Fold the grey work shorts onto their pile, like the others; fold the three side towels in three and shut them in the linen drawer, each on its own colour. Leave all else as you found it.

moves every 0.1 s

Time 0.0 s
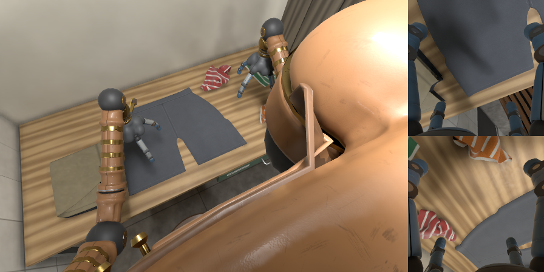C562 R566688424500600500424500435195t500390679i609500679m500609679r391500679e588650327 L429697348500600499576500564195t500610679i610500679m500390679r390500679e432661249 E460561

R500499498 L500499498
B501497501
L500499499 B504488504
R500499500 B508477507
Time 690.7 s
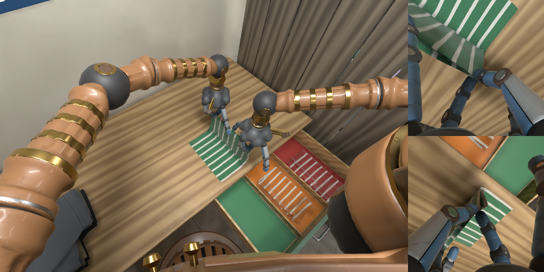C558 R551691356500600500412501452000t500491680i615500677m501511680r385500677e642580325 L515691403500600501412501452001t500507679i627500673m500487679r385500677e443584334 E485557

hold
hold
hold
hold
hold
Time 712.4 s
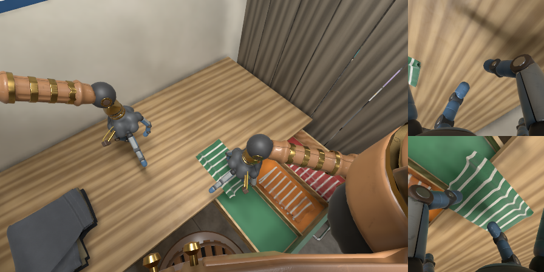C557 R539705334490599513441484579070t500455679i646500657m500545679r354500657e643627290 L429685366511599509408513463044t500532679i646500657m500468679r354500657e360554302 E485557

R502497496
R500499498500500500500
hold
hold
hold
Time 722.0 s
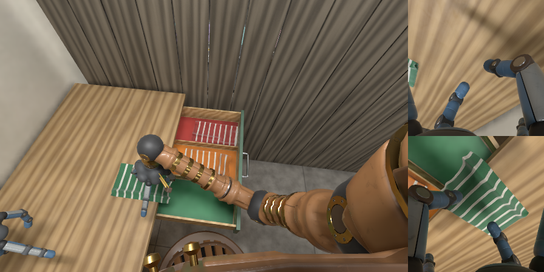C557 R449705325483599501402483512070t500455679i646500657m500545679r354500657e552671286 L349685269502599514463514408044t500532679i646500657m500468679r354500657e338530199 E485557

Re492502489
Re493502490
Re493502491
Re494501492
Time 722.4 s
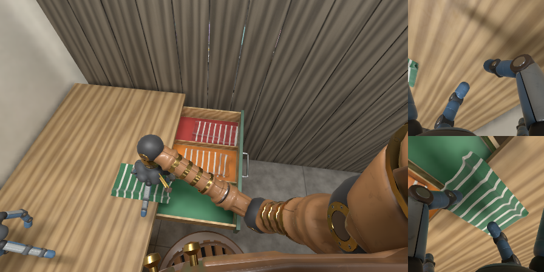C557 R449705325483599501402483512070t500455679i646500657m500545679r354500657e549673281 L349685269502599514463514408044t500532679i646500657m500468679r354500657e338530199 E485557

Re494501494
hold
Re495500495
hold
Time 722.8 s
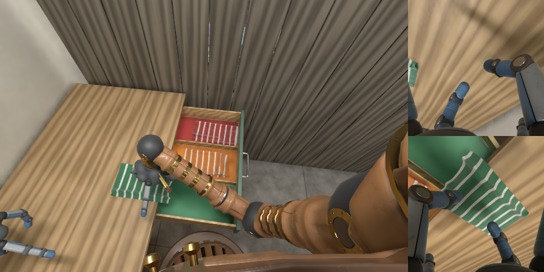C557 R449704325483599501402483512070t500455679i646500657m500545679r354500657e547673278 L349685269502599514463514408044t500532679i646500657m500468679r354500657e338530199 E485557

Re496501493
R506500499501500503500
R511500499501500507500
R517501499501501511500
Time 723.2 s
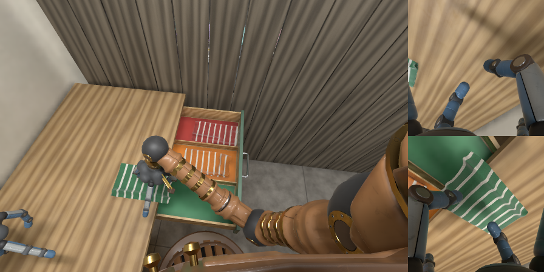C557 R451705325478598502403478512070t500455679i646500657m500545679r354500657e549674270 L349685269502599514463514408044t500532679i646500657m500468679r354500657e338531199 E485557

R521501499502501514500
R522502498503501515500e512502443
R522504498503501514500e511498447
R521506498503501514500
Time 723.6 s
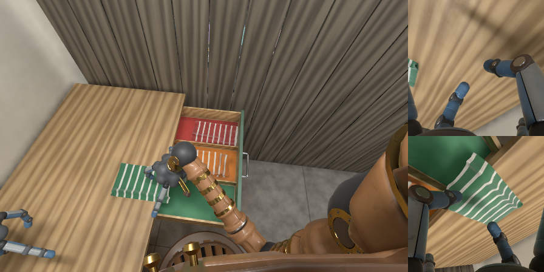C557 R459706325457590505410457512070t500455679i646500657m500545679r354500657e553675246 L348685269502599515463514408044t500532679i646500657m500468679r354500657e338530200 E485557

R520506499503501515500
R518506498502501515500
R516506496502501514500e508492466
R517508497503501514500e512492471
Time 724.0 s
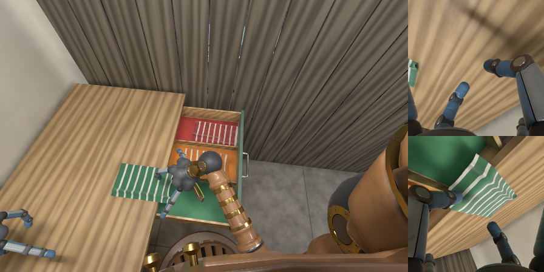C557 R466708324438578508423438511070t500455679i646500657m500545679r354500657e556672227 L348685269502599514463514408044t500532679i646500657m500468679r354500657e338531200 E485557

R518510497503500515500e514493475
R517512497502500515500e510493479
R516514498502500515500
R515515498502501515500
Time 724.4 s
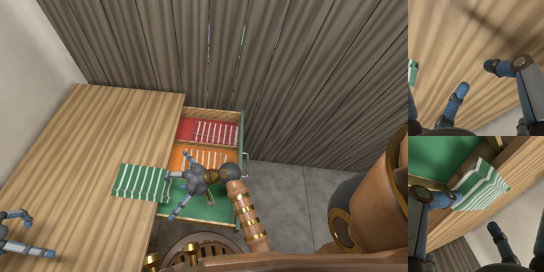C557 R473713324422562511439421508070t500455679i646500657m500545679r354500657e560668217 L348685269502599514463514408044t500532679i646500657m500468679r354500657e337531200 E485557

R513516497502501515500
R511517498502500515500
R509519498502500515500
R507521499502500514500
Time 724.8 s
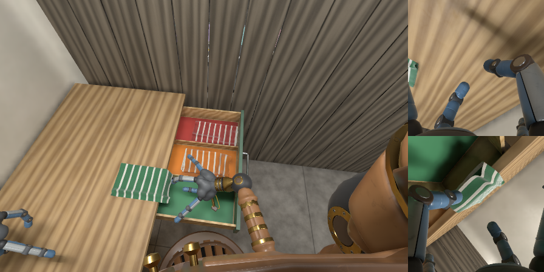C557 R477720323410542513459409506070t500455679i646500657m500545679r354500657e561667215 L348685269502599514463514408044t500532679i646500657m500468679r354500657e337531200 E485557

R506522499502500514500
R504518499502500512500
R502512499501501508500
R501506498
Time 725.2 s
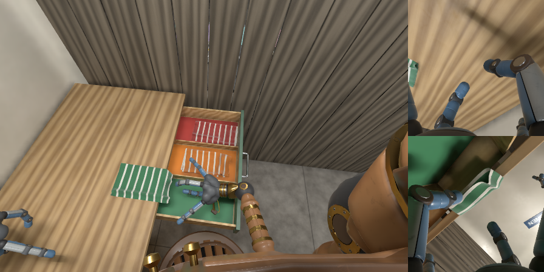C557 R478728323404525514475403504070t500455679i646500657m500545679r354500657e560669219 L348685269502599514463514408044t500532679i646500657m500468679r354500657e337531200 E485557

R501502498500500501500
hold
hold
hold
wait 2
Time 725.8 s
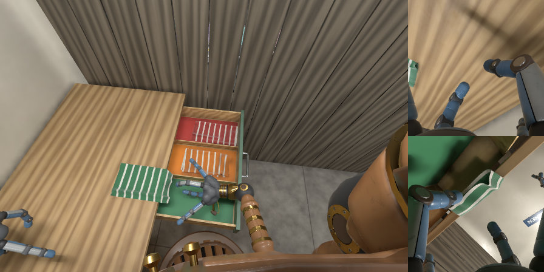C557 R478728323404524514476403504070t500455679i646500657m500545679r354500657e560669219 L348685269502599514463514408044t500532679i646500657m500468679r354500657e337531200 E485557

R502500500
hold
hold
hold
R498502500
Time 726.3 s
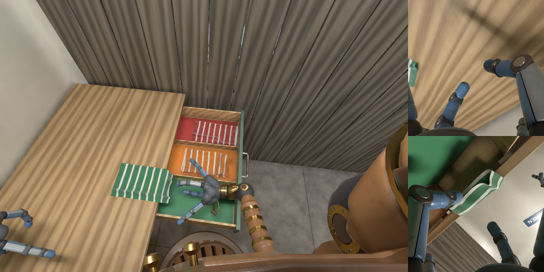C557 R478728323404524514476403504070t500455679i646500657m500545679r354500657e560669219 L348685269502599514463514408044t500532679i646500657m500468679r354500657e337531200 E485557

R493505501
R489507503501500502500
R486509504
R484510503500500502500
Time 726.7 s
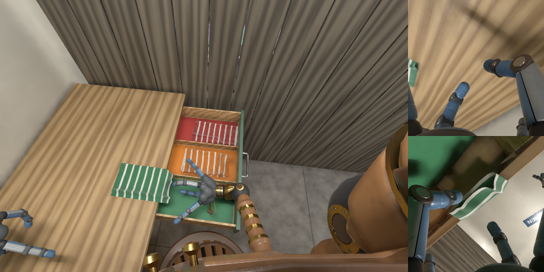C557 R473732324403522514478402503070t500455679i646500657m500545679r354500657e559670223 L348685269502599514463514408044t500532679i646500657m500468679r354500657e337531200 E485557

R485510502500500502500
R488507501
R492505500500500501500
R496502500
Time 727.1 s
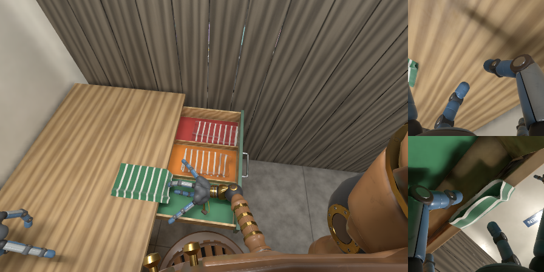C557 R467735325403520514481402503070t500455679i646500657m500545679r354500657e558672227 L348685269502599514463514408044t500532679i646500657m500468679r354500657e337531200 E485557

hold
hold
hold
R500499500
R498499500501500501500
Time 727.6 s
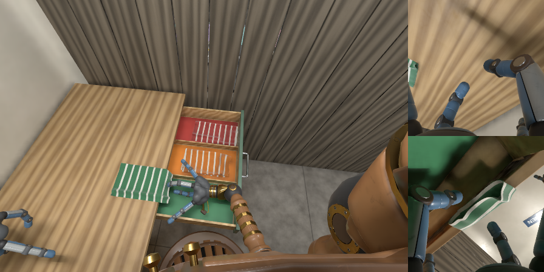C557 R467735325403519514481402503070t500455679i646500657m500545679r354500657e558672227 L348685269502599514463514408044t500532679i646500657m500468679r354500657e337531200 E485557

R496499500
R495499501500500501500
R496499501500501501500
R496499500500501501500
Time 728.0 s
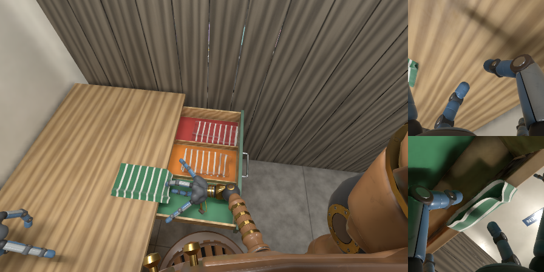C557 R464735326403518514482402502070t500455679i646500657m500545679r354500657e558672228 L348685269502599514463514408044t500532679i646500657m500468679r354500657e337531200 E485557

R495498499500500501500
R495498500501500502500
R496499501
R496499501500500501500
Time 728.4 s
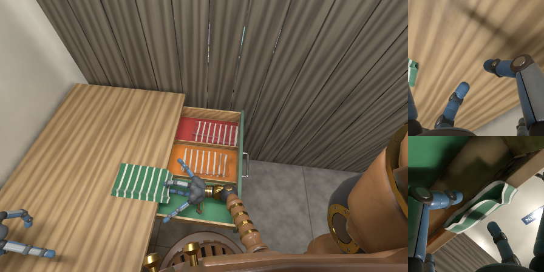C557 R462735326402516515484401502070t500455679i646500657m500545679r354500657e557672229 L348685269502599514463514408044t500532679i646500657m500468679r354500657e337531200 E485557

R496498500500500501500
R496499500
R496499500500500501500
R496498500501500502500
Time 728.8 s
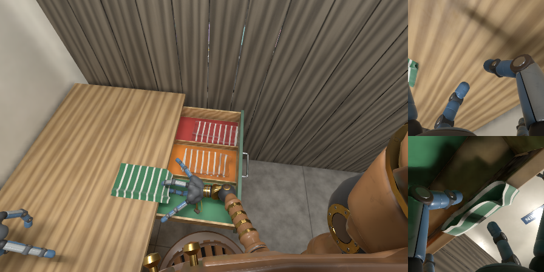C557 R459734326402515514486401502070t500455679i646500657m500545679r354500657e557672231 L348685269502599514463514408044t500532679i646500657m500468679r354500657e337531200 E485557

R496499501
R496499501500500501500
R496498500
R496498499500500501500
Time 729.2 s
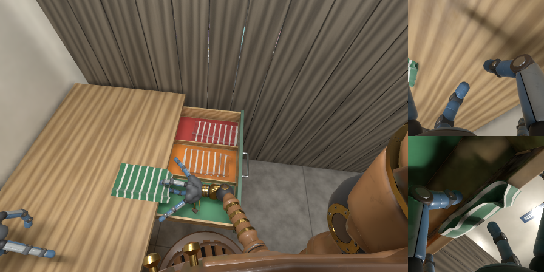C557 R457734327402513514487401501070t500455679i646500657m500545679r354500657e557673232 L348685269502599514463514408044t500532679i646500657m500468679r354500657e337531200 E485557

R496498499500500502500
R496498500
R498497500
R500495500
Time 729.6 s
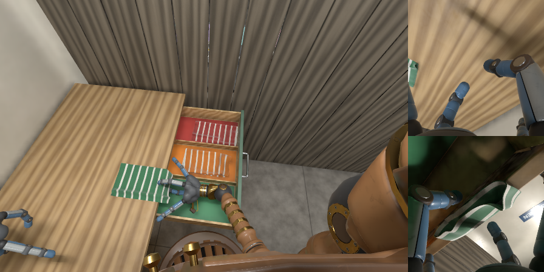C557 R455733327402511514489401501070t500455679i646500657m500545679r354500657e556673233 L348685269502599514463514408044t500532679i646500657m500468679r354500657e337531200 E485557

R501494499
R501494499
R502495499
R503495499
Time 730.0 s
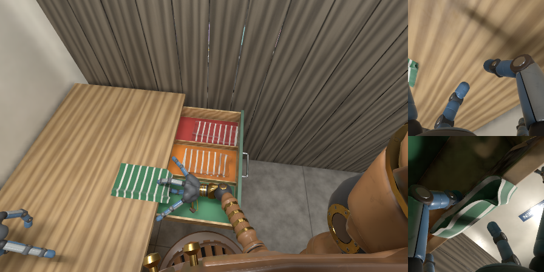C557 R455731327402511514489401501070t500455679i646500657m500545679r354500657e557673231 L348685269502599514463514408044t500532679i646500657m500468679r354500657e337531200 E485557

R503494499
R503494499500500499500
R503494499
R503495499500500499500
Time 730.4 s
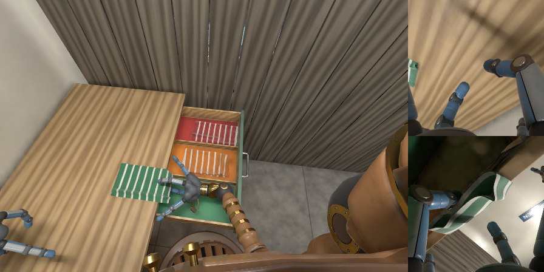C557 R456729327402513515487401502070t500455679i646500657m500545679r354500657e557672229 L348685269502599514463514408044t500532679i646500657m500468679r354500657e337531200 E485557

R504495499500500498500
R504495499
R504494499500500499500
R503494499500500498500
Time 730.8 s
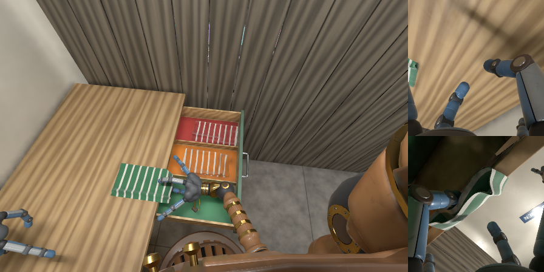C557 R457726326402515515485401502070t500455679i646500657m500545679r354500657e557672227 L348685269502599514463514408044t500532679i646500657m500468679r354500657e337531200 E485557

R503494499
R503495500500500499500
R503497500
R502498499
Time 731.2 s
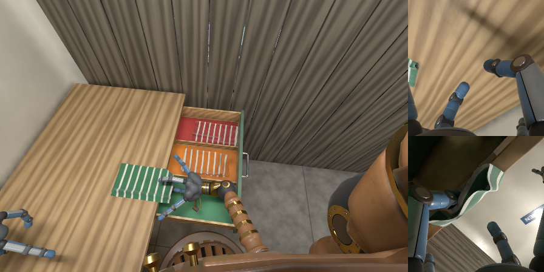C557 R458725327403517515483402502070t500455679i646500657m500545679r354500657e558671226 L348685269502599514463514408044t500532679i646500657m500468679r354500657e337531200 E485557

R501499499500500500500
hold
Rt500502500m500498500
R501500499t500505500m500495500
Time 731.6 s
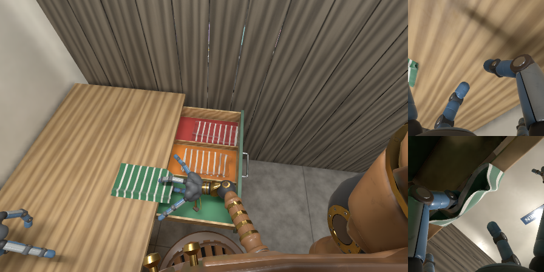C557 R458725326403518515483402502068t500456679i646500657m500544679r354500657e558671226 L348685269502599514463514408044t500532679i646500657m500468679r354500657e337531200 E485557

R502501499
R503502499t500505500m500495500
R503502499t500505500m500495500
R502502500t500505500m500495500
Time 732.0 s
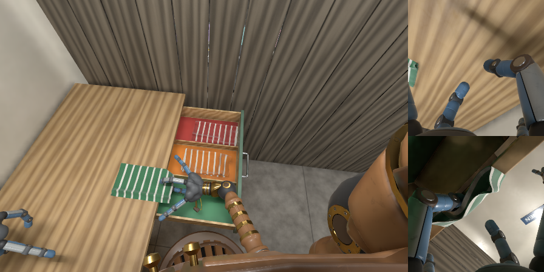C557 R459726326403518515483402502055t500463679i646500657m500538679r354500657e558671226 L348685269502599514463514408044t500532679i646500657m500468679r354500657e337531200 E485557

R502502500t500505500m500495500
R502502499t500505500m500495500
R502502499t500505500m500495500
R502502500t500505500m500495500
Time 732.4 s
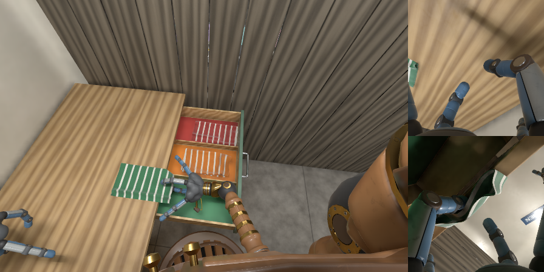C557 R459727326403517515483402502043t500469679i646500657m500532679r354500657e558671226 L348685269502599514463514408044t500532679i646500657m500468679r354500657e337531200 E485557

R502502500t500505500m500495500
Rt500505500m500495500
Rt500505500m500495500
Rt500505500m500495500
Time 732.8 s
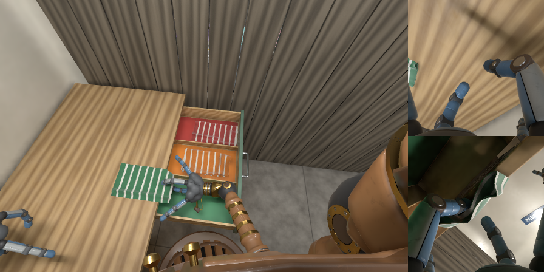C557 R460727326403518515483402502031t500476679i646500657m500526679r354500657e558671226 L348685269502599514463514408044t500532679i646500657m500468679r354500657e337531200 E485557

Rt500505500m500495500
Rt500505500m500494500
Rt500505500m500494500
Rt500505500m500494500
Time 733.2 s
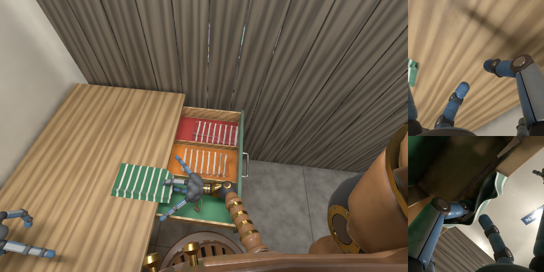C557 R460727326403518515483402502018t500482679i646500657m500520679r354500657e558671226 L348685269502599514463514408044t500532679i646500657m500468679r354500657e337531200 E485557

Rt500505500m500494500
Rt500505500m500494500
Rt500506500m500494500
Rt500506499m500493499
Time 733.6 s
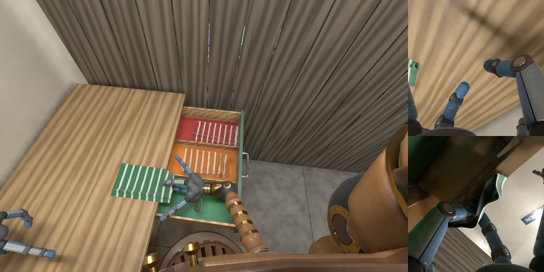C557 R460727326403518515483402502005t500489679i646500657m500513680r354500657e558671226 L348685269502599514463514408044t500532679i646500657m500468679r354500657e337531200 E485557

Rt500506499m500493499
Rt500506500m500493500
Rm500492501
Rt500505497m500491498
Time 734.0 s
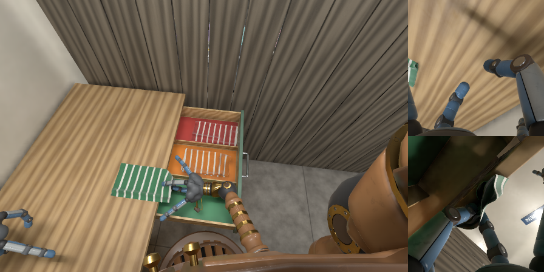C557 R460727326403518515483402502001t500491681i646500657m500511684r354500657e558671226 L348685269502599514463514408044t500532679i646500657m500468679r354500657e337531200 E485557

Rt500510495i498500502m500484493r503500503
Rt500515492i494500505m500478489r506500505
Rt500517491i490500508m500476487r508500506
Rt500516491r508500506
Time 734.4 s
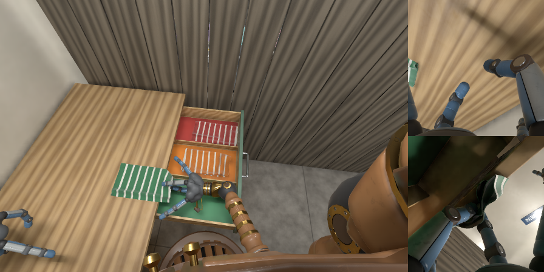C557 R460727326403518515483402502000t500490682i639500664m500510684r361500663e558671226 L348685269502599514463514408044t500532679i646500657m500468679r354500657e337531200 E485557

Ri492500506r508500506
Ri492500506r508500505
R500496499500500499500i492500505r508500505
R500492499499500497500i492500505r508500505
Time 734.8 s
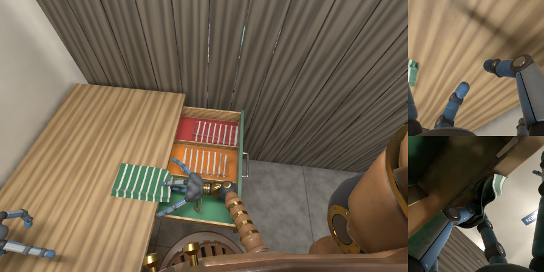C557 R459726326403519514481402502000t500490682i629500671m500510684r371500669e558671226 L348685269502599514463514408044t500532679i646500657m500468679r354500657e337531200 E485557

R500486499499500495500i493500504r507500504
R500479500499500493500i493500504r508500504
R498476500498500491500i494500503r507500504
R496475499498499490500r505500503
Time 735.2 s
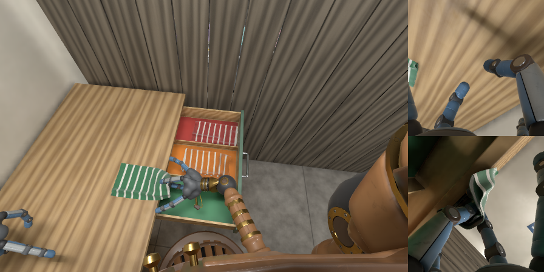C557 R458718326406531514469405505000t500490682i621500675m500510684r380500674e560670222 L348685269502599514463514408044t500532679i646500657m500468679r354500657e337531200 E485557

R494475499499499490500i496500502r505500503
R492476500499500490500i496500501r504500502
R492480500499500491500i497500501
R494485500499500493500i497500501
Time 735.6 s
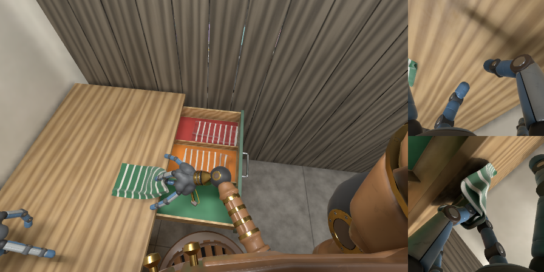C557 R455709326412545513455411506000t500490682i617500676m500510684r384500677e561670223 L348685269502599514463514408044t500532679i646500657m500468679r354500657e337531200 E485557

R497491500499500496500
R499496500500500499500
hold
hold
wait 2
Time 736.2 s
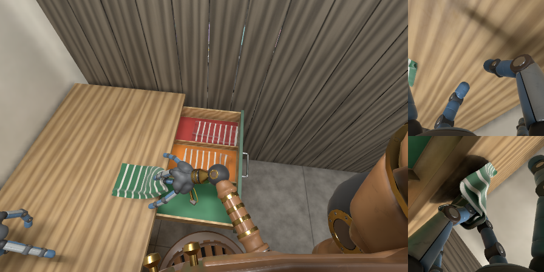C557 R454708326413547512453412507000t500490682i615500677m500510684r384500677e560671224 L348685269502599514463514408044t500532679i646500657m500468679r354500657e337531200 E485557

hold
R499493500500500498500
R496486500499500495500
R492480500499500491500
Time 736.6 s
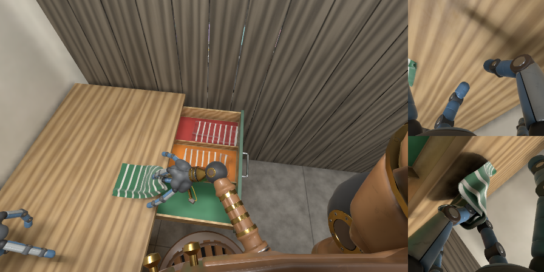C557 R453704327415552512449415508000t500490682i615500677m500510684r384500677e560671225 L348685269502599514463514408044t500532679i646500657m500468679r354500657e337531200 E485557

R489477500499500489500
R489474502499500489500
R490472502498500489500
R490472501498500489500
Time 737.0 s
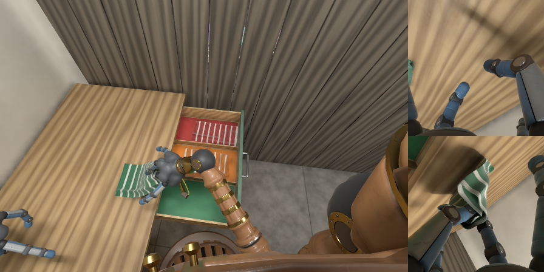C557 R448693327426566511435425510000t500490682i615500677m500510684r384500677e558673235 L348685269502599514463514408044t500532679i646500657m500468679r354500657e338531200 E485557

R490472501499499489500
R491472501498499488500
R492472500498500488500
R491473500498500488500
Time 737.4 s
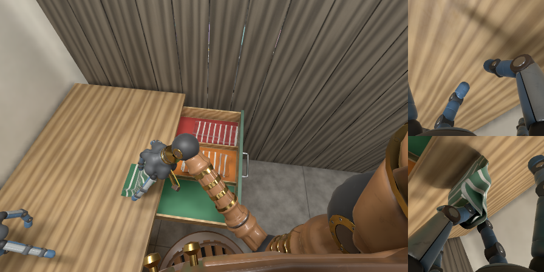C557 R444681328439579510422438512000t500490682i615500677m500510683r384500677e553675254 L348685269502599514463514408044t500532679i646500657m500468679r354500657e338531199 E485557

R490473499498499488500
R490473500498499488500
R491473500498499488500
R494475501498499488500e476485558
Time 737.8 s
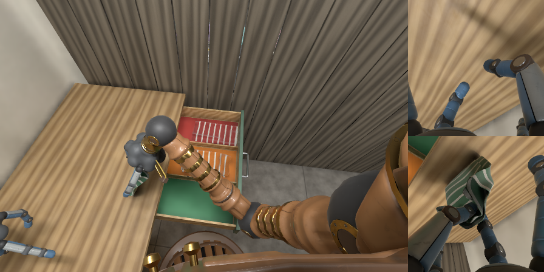C557 R440670328454589507412454513000t500490682i615500677m500510683r384500677e544673278 L349685269502599514463514408044t500532679i646500657m500468679r354500657e338530199 E485557

R494476499498499489500e481481560
R494476498498499491500e490476567
R496479498499499494500e504471571
R505490499498499494500e518467571
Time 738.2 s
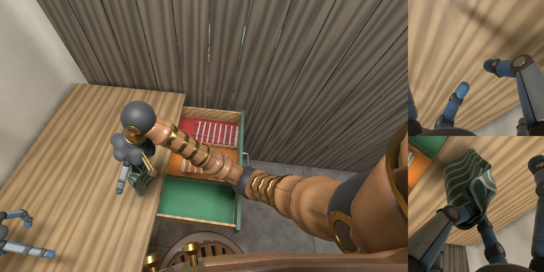C557 R438661327466594507407465513000t500490682i615500677m500510683r384500677e541663306 L349685269502599514463514408044t500532679i646500657m500468679r354500657e338530199 E485557

R514500499497499493500e521469558
R514499498497500494500e511476538
R509495497497499494500e500481526
R508492496498499493500e498474533
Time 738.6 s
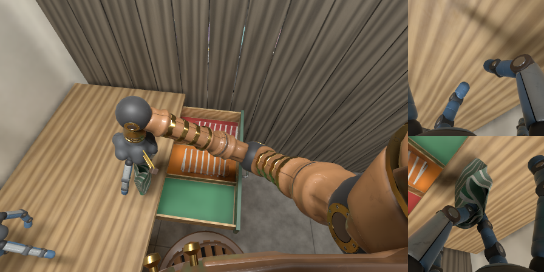C557 R443660326476597505404475514000t500489682i615500677m500510683r384500677e546652324 L349685268502599514463514408044t500532679i646500657m500468679r354500657e338530199 E485557

R513492496498499491500e503463544
R519493498497500489500e506459544
R526496498497500490500e510466533
R529499497497499492500e515475523
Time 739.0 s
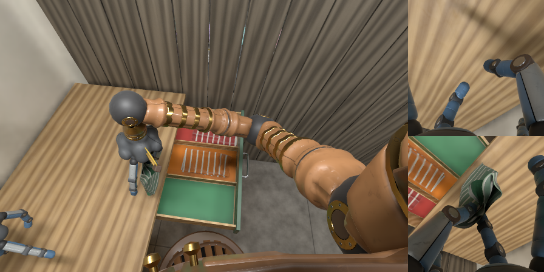C557 R452658325490599503402490514000t500489682i615500677m500510683r384500677e550637340 L349685268502599514463514408044t500532679i646500657m500468679r354500657e338530199 E485557

R529502496497499492500e515479519
R527505495498500492500e512480516
R521512494498500494500e513484512
R515519495e515487510
